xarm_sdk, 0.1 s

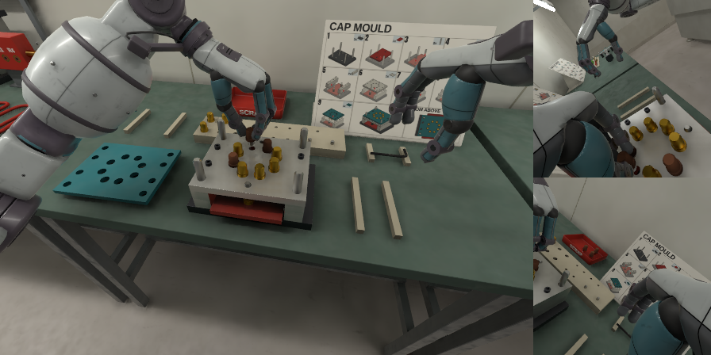R 605 -218 193, 12 2 -99, 98 15 12, 70, tips 22 13 153, 33 103 155, 9 103 154. L 684 66 138, -1 -12 -99, 10 99 -12, 8, tips 21 -42 153, 34 -73 155, 9 -68 154. Base. Camera 260 5 411, 71 4 -70, 6 -100 0
right.set_servo_cartesian([605.1, -218.4, 193.3, 173.3, 0.0, 98.8])
right.set_gripper_position(500)
right.move_thumb(21.5, 13.0, 153.2)
right.move_index(33.3, 103.4, 154.6)
right.move_middle(9.3, 103.3, 154.2)
left.set_servo_cartesian([683.5, 66.3, 138.1, -173.1, 0.0, 174.3])
left.set_gripper_position(55)
left.move_thumb(21.2, -42.4, 153.0)
left.move_index(33.9, -73.1, 155.1)
left.move_middle(8.9, -67.7, 154.2)
base.move(0.0, 0.0, 0.0)

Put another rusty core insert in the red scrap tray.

right.set_servo_cartesian([605.1, -218.4, 192.9, 173.3, -0.1, 98.8])
right.set_gripper_position(503)
right.move_thumb(21.6, 12.6, 153.2)
right.move_index(33.3, 103.6, 154.6)
right.move_middle(9.3, 103.5, 154.2)
left.set_servo_cartesian([699.6, 67.2, 171.1, -173.1, 0.0, 177.8])
left.set_gripper_position(0)
left.move_thumb(22.2, -51.2, 150.9)
left.move_index(32.7, -67.2, 153.0)
left.move_middle(9.1, -64.1, 152.2)
base.move(0.1, 0.1, 0.0)
